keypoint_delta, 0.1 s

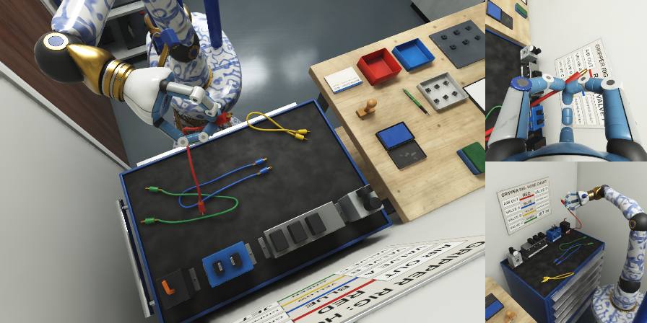R -43 385 215, 92 25 -30, -15 -49 -86, 3, tips 0 -10 133, 7 4 127, -8 7 134. Base. Camera 786, -1 94 35, 100 1 0

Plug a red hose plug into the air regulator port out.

R500500500499498496501502504t500506495i500500500m509492492 B500500500
